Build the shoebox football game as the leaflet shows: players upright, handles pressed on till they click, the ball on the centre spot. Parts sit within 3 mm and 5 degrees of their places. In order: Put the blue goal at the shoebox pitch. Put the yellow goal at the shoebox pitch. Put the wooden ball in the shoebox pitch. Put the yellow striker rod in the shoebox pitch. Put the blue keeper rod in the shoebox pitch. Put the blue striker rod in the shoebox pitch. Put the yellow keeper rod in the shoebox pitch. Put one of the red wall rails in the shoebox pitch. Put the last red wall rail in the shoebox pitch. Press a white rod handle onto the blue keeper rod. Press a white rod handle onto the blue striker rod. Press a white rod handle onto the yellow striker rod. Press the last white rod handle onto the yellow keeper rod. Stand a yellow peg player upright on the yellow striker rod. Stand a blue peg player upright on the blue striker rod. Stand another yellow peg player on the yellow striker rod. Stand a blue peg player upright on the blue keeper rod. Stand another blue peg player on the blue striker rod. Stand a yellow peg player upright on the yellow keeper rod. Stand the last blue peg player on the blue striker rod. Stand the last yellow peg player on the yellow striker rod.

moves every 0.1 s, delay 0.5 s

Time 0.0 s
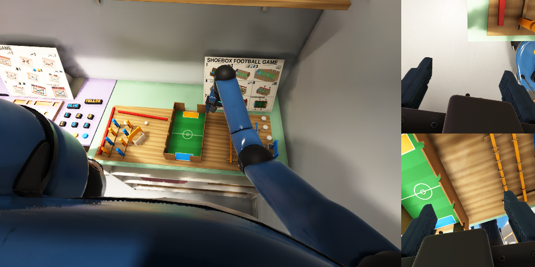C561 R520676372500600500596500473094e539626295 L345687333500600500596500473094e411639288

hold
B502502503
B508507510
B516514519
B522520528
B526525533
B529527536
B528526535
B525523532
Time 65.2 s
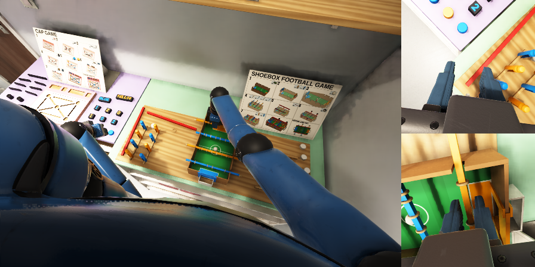C561 R518705374500600501528500596027e537618301 L390674344482587547593500536036e451653261

R505487497500502501500 L507518499492509498500
R512484491501507502500 L509526499488514497500
R520484485501512503500 L511532499484517497500
R527486480501515504500 L512536499482519497500
R535487474502519505500 L513539499480522499500
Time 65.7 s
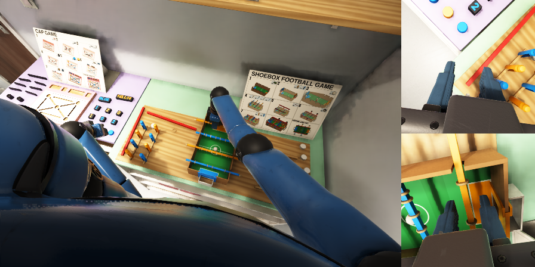C561 R518704374500600501529500596032e537619300 L391675344483587546594500534036e450653262

R541489470503522505500 L513540499480522500500
R546490467503525506500 L510532498483518501500
R548490466504527506500 L506521498488512502500
R549489465505527505500 L503510499495506501500
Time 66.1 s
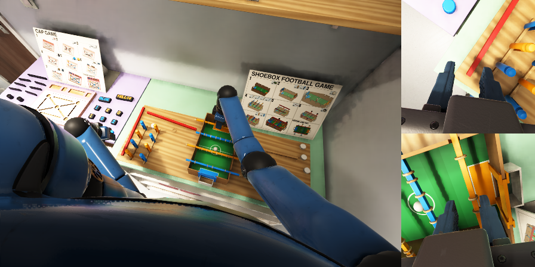C561 R525697369496600502541499591032e542629291 L395688343496596529599501513036e447653266

R549489465505527504500 L501503500499502500500
R550489466506527503500
R550489466506527503500
R550489467507527502500
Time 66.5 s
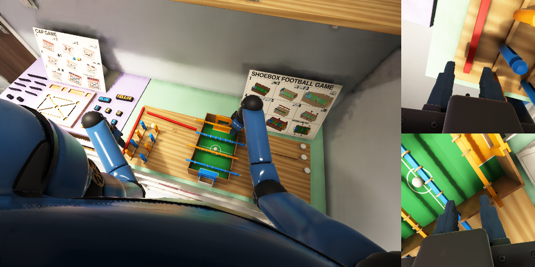C561 R543692356490599510570500572032e552643273 L400704343500600502598500483036e443652274

R551489467507527501500
R552489466507527501500
R553489465507527500500
R553489465507527499500
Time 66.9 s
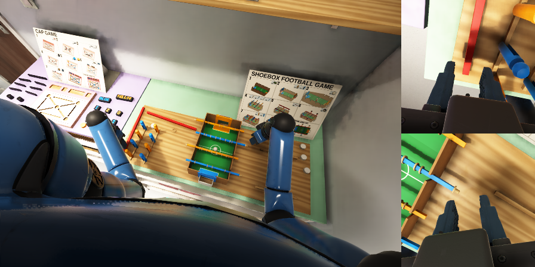C561 R565687341490597524592500538032e558651254 L400705343500600500598500479036e442652276

R553489466507527498500
R552489466506527497500
R550489467506526497500
R540492473505521497500
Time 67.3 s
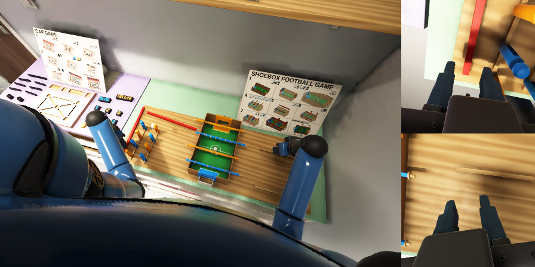C561 R587682326500593536600501499032e557653237 L400705343500600500598500479036e442652275

R527495482503514497500
R514497490501507498500
hold
R501500500
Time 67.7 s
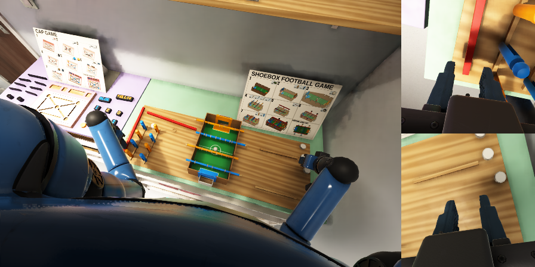C561 R610677311518589542592501460032e553653229 L400705343500600500598500479036e442652275

hold
hold
hold
L500507500
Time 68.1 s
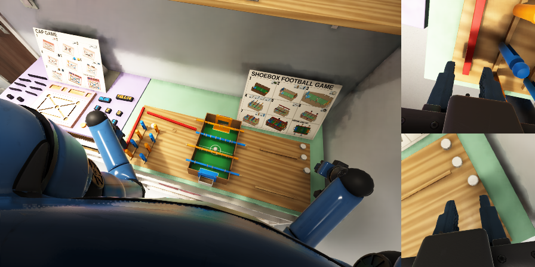C561 R620675305527586542583501445032e551653227 L400705343500600500598500479036e442652275

L501515500
L501522500500501500500
L501525501
L500520501
L500512500
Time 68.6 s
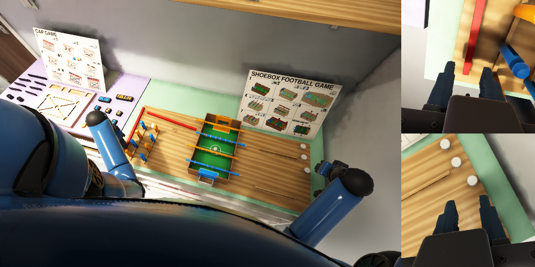C561 R620675305528586542583500445032e551653227 L400705343500600500598500479036e442652275

L500505499
hold
hold
hold
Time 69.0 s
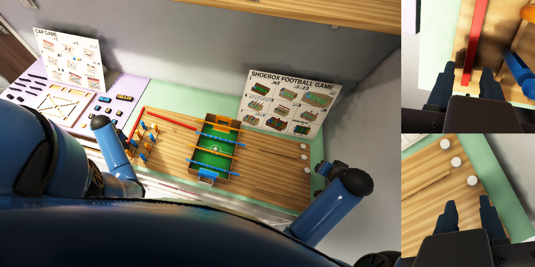C561 R620675305528586542583500445032e551653227 L400714343500600499598500479036e442652275

L500500500500500500464
hold
hold
hold
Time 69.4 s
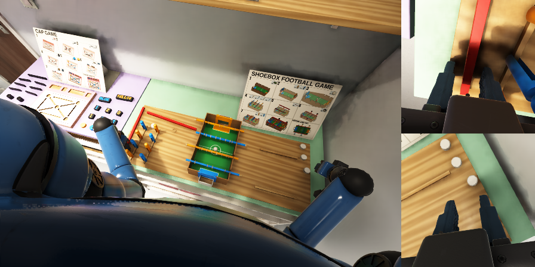C561 R620675305528586542583500445032e551653227 L400718343500600500598500479036e442652276

hold
hold
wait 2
L500495500
L500488500
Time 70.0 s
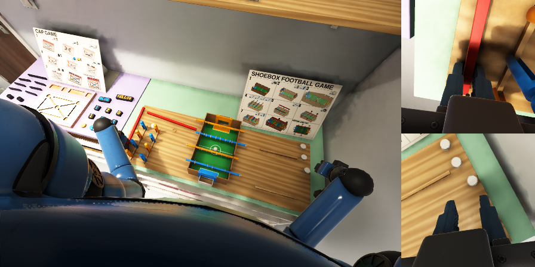C561 R620675305528586542583500445032e551653227 L400718343500600500598500479011e442652275

L500478500
L500467500
L501459500
L502457499
L509463498500500500500
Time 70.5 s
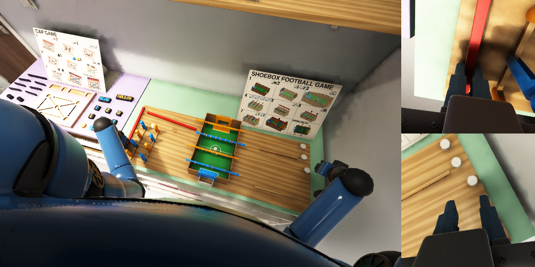C561 R620675305528586542583500445032e551653227 L400717343500600500598500479011e442652275

L521473495
L536485491500501499500
L549494488501501499500
L557500486501501499500
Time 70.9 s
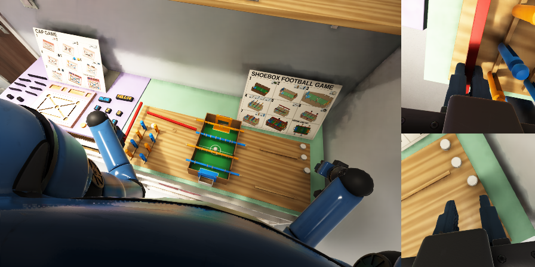C561 R620675305528586542583500445032e551653227 L401703343500600500598500479011e442652275

L558502485501502499500
L558503485501502499500
L558503486501501499500
L558503486501501499500
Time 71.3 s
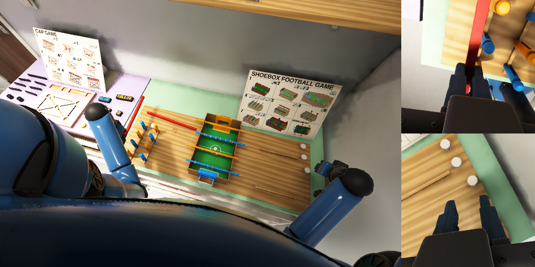C561 R620675305528586542583500445032e551653227 L410691341500600500598500478011e445653272

L558503486501502499500
L558503486501502498500
L558503486501501498500
L557503486501501498500
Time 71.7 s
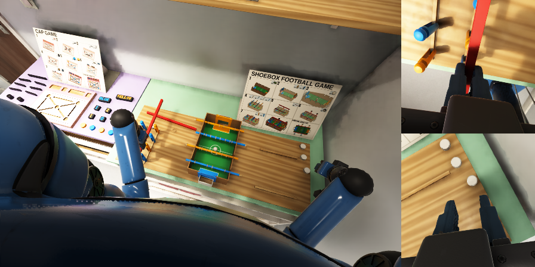C561 R620675305528586542583500445032e551653227 L435691335499600502597501476011e452653259

L555503487
L546504489501501499500
L532504493
L517504496500501499500
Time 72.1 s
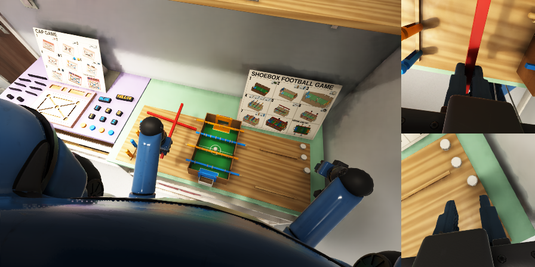C561 R620675305528586542583500445032e551653227 L460692329500600503596501474011e450653250

L507502499
hold
hold
hold
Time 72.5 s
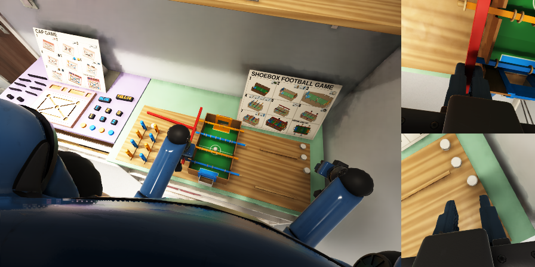C561 R620675305528586542583500445032e551653227 L483694323500600505596501472011e446653251

L500501500
L499502499
L499503499500501500500
L499504499
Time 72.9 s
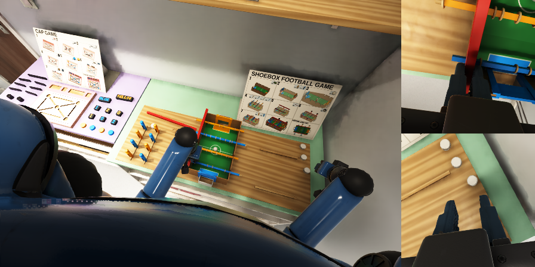C561 R620675305528586542583500445032e551653227 L488695322501600505596500472011e446653253

L499505499
L499504499
L500503498
L499502497
L499502498499500500500
